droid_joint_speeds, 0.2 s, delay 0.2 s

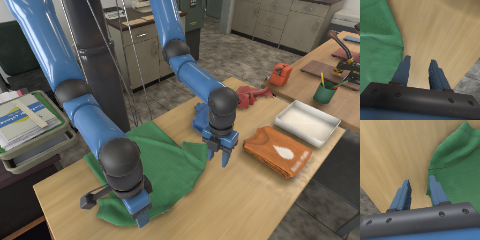R joints 4 26 77 0 -99 -89, 602 -252 110, 6 0 -100, -99 9 -6, 40. L joints -19 34 63 -2 -93 -60, 622 40 110, 8 1 -100, 98 20 8, 40. Torso joints 747. Base. Camera 851 -333 650, -56 50 -66, 66 75 0

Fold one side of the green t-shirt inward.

[-0.10, -0.25, 0.35, 0.00, -0.11, 0.37, 0.54, -0.06, -0.04, 0.05, -0.04, 0.01, 0.76, 0.57, 0.000, 0.000, 0.000, 0.00]
